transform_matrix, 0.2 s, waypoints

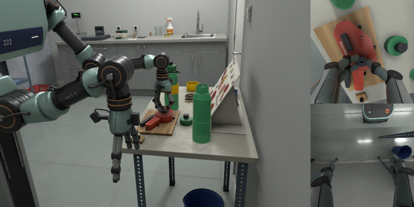R 545 -237 163, 0 0 -100, 0 100 0, 126, tips 0 -75 146, 12 74 147, -12 74 147. L 546 341 72, 0 0 -100, 92 -40 0, 16, tips 0 17 145, 12 -15 147, -12 -15 146. Base. Camera 755 -786 536, -20 91 -36, 98 20 -5
right matrix: -1.000 0.000 -0.002 0.545 0.000 1.000 -0.002 -0.237 0.002 -0.002 -1.000 0.163; gripper: 0.126; thumb: 0.000 -0.075 0.146; index: 0.012 0.074 0.147; middle: -0.012 0.074 0.147
left matrix: 0.402 0.916 -0.001 0.546 0.916 -0.402 0.002 0.341 0.001 -0.001 -1.000 0.072; gripper: 0.016; thumb: 0.000 0.017 0.145; index: 0.012 -0.015 0.147; middle: -0.012 -0.015 0.146
base: 0.000 0.000 0.000

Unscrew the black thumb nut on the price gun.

right matrix: -1.000 0.000 -0.002 0.544 0.000 1.000 -0.002 -0.237 0.002 -0.002 -1.000 0.164
left matrix: 0.320 0.947 -0.003 0.546 0.947 -0.320 0.000 0.340 -0.001 -0.003 -1.000 0.073; gripper: 0.000; thumb: 0.000 0.003 0.139; index: 0.012 -0.004 0.142; middle: -0.012 -0.005 0.142
